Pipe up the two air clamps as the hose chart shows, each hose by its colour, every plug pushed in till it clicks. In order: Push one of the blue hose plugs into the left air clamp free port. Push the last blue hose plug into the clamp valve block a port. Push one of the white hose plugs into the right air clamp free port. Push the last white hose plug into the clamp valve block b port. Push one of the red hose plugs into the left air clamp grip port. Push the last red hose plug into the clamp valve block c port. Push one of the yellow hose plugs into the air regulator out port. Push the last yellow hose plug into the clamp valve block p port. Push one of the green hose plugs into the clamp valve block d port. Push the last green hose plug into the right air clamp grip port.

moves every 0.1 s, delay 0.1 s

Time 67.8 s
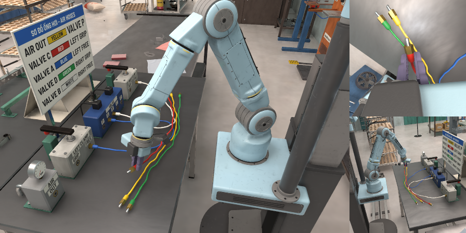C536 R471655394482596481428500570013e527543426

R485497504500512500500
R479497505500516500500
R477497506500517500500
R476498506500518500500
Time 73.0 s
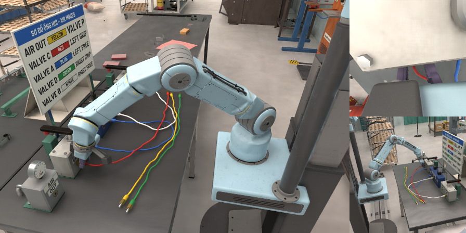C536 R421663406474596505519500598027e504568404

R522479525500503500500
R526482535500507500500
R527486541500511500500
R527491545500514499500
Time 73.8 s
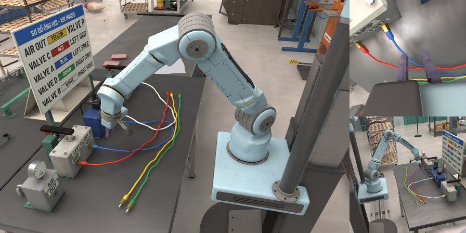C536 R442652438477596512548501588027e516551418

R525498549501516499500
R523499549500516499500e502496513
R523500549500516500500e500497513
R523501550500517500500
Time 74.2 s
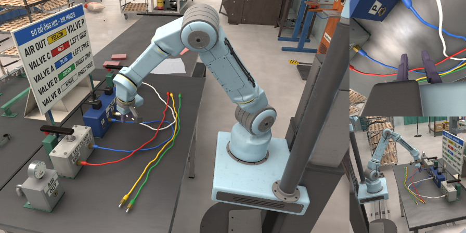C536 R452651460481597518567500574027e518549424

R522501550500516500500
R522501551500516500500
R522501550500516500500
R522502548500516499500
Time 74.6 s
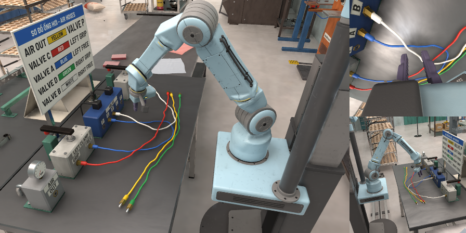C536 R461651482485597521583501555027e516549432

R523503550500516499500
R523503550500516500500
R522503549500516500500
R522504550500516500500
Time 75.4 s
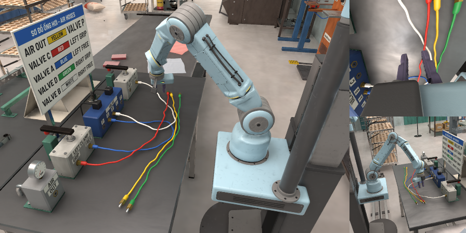C536 R480655525497597526599500510027e508556455

R519505542500508500500
R513504530500504500500
R509501519500502500500
R504501508
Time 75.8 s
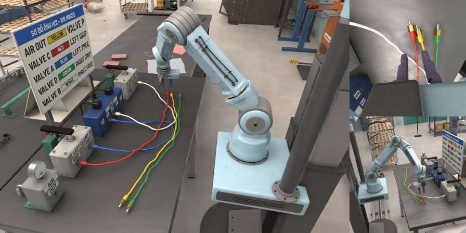C536 R487656541500597525600500500027e507560465

R501501502
hold
hold
hold
R500502504500499500486
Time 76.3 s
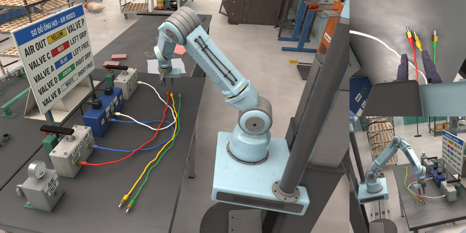C536 R488657542500597526600500500027e507560465

R501505510
R501511518500498500500
R501517524500496500500
R501523523500496500500
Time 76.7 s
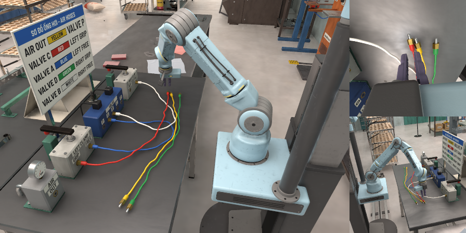C536 R488661550499597525600500503013e506564473

R501525519500497500500
R500521511500498500500
R500517506
R500512502
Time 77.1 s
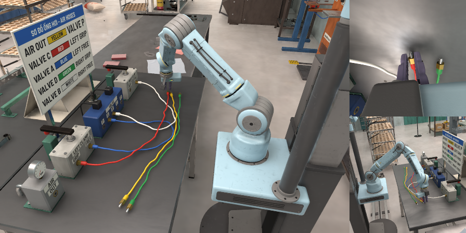C536 R488671555499597525600500506013e504570481

R500509501501500500514
R498505500
R496501499
R497500494
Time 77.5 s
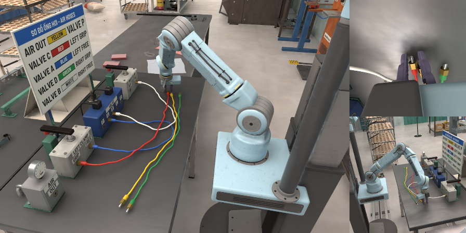C536 R487673555499597526600500506027e503572481

R500500489
R500500486
R500500486
R501502486
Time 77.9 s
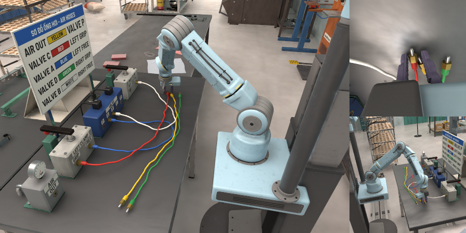C536 R487673550499596526600500506027e503569478

R501503486
R500502491
R499502496499500500473
hold
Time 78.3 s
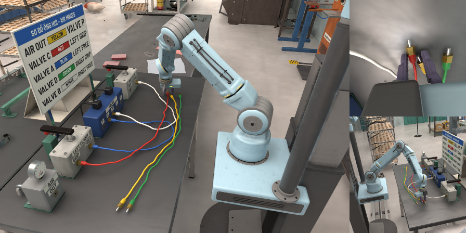C536 R488673547499596526600500506026e503568476

hold
hold
hold
hold
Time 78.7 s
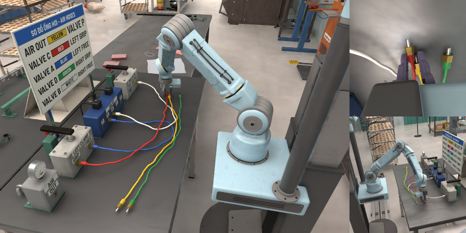C536 R487673547499597526600500506019e503568476

hold
hold
hold
hold
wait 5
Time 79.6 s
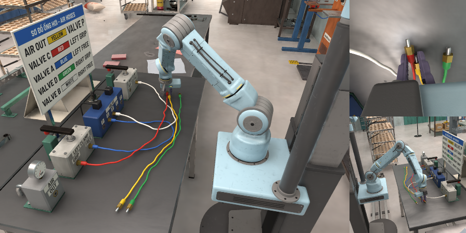C536 R487673547499597526600500506019e503568476

hold
hold
hold
hold
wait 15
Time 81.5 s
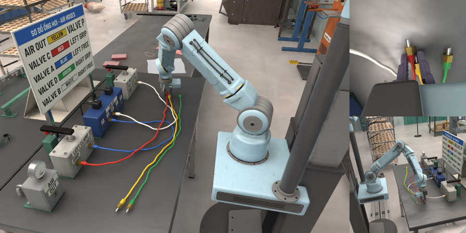C536 R487673547499597526600500506019e503568476

hold
hold
hold
hold
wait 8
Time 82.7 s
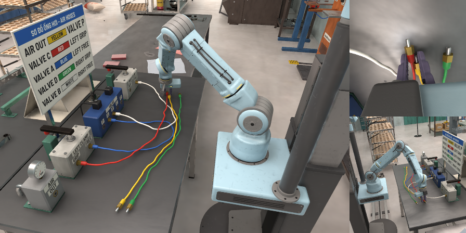C536 R487673547499597526600500506019e503568476

hold
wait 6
R500502499500500500514
R500502499500500500513
hold
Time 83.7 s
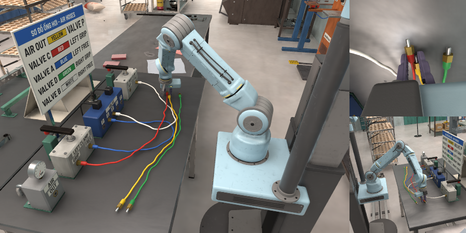C536 R487673546499596526600500507023e503568476

R500502500499500500500
hold
hold
hold
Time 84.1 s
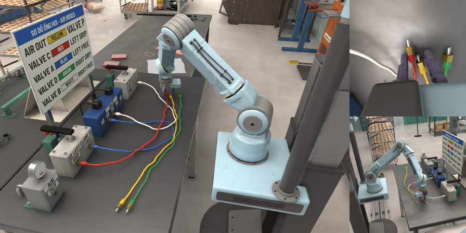C536 R487673546499597526600500506032e504568476

hold
R499497500
R499491500
R499480499
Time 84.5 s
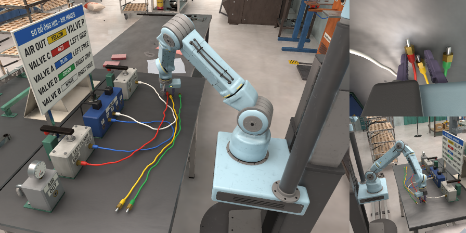C536 R487672546499597526600500506032e504567475

R500472496500500500494
R500469490
R502472487
R502481488
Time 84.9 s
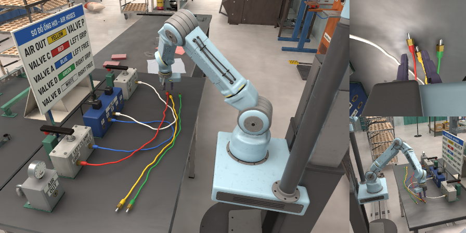C536 R487661543498597526600500507026e508560468

R502490492
R501495496
hold
hold
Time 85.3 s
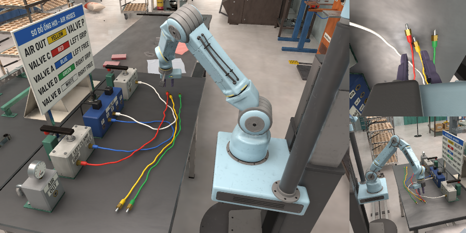C536 R488656540499597526600500506026e509558465

hold
hold
R500502505500500500487
R500505511
R499511520
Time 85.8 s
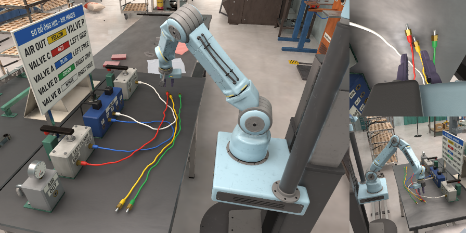C536 R488657542499597526600500506024e509559467

R499517526
R499523527
R499526523
R499523514500499500500
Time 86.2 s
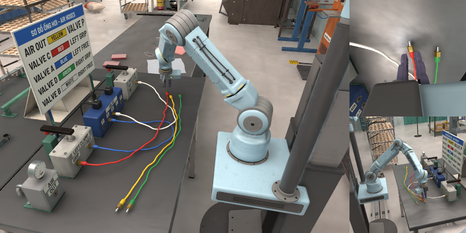C536 R487665552499597525600500506013e505567478

R499517507
R499512502
R500509501501500500513
R498505500
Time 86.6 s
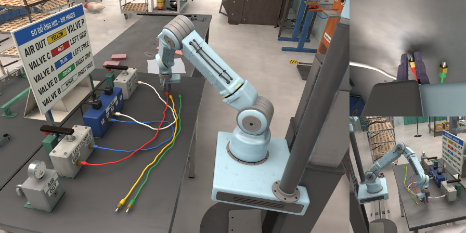C536 R487672555499597525600499507013e504571481

R496501499
R496500494
R499500489
R501500486
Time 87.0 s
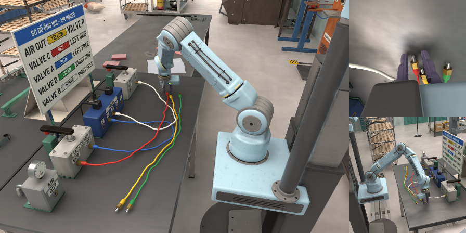C536 R486673554499597526600499507026e503571480

R501500485
R501501486
R500502487
R500502492
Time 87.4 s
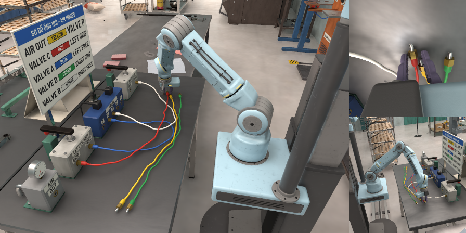C536 R486673548499597526600499507026e503569476

hold
R500501499499500500474
hold
R500501499
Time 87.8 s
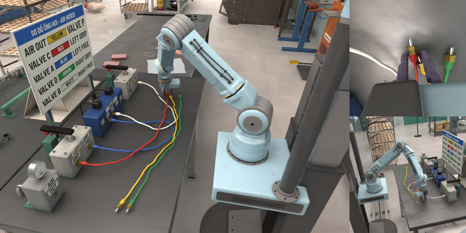C536 R486673546498597526600500507024e503568476

hold
hold
hold
hold
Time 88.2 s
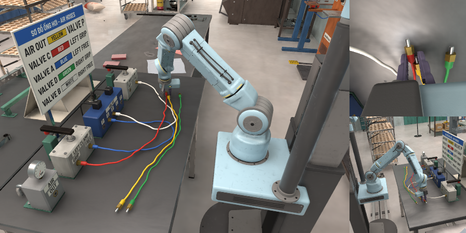C536 R486673546498597526600500507019e503568476

hold
hold
hold
hold
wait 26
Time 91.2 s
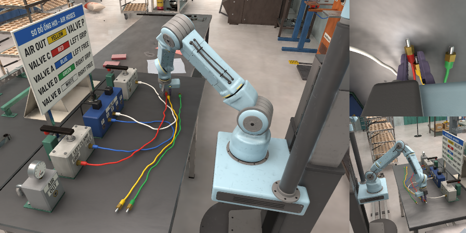C536 R486673546499597526600500507019e503568476

hold
hold
hold
hold
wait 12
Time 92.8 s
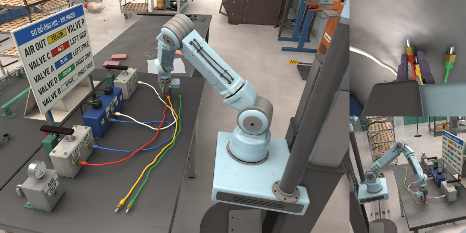C536 R486673546499597526600500507019e503568476

R500501500500500500515
R500501500500500500513
hold
hold
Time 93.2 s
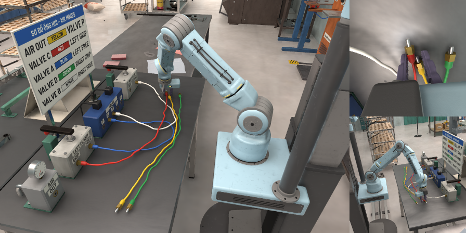C536 R486673546499597526600499507032e503568476

hold
hold
hold
hold
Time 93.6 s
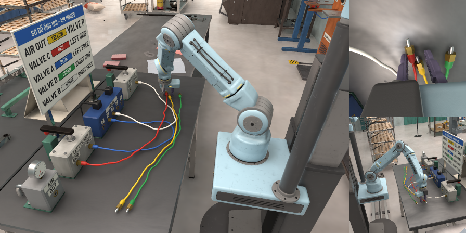C536 R486673546499597526600500507032e503568476

R499497500
R499490500e499497494
R499479499
R499472497500500500494
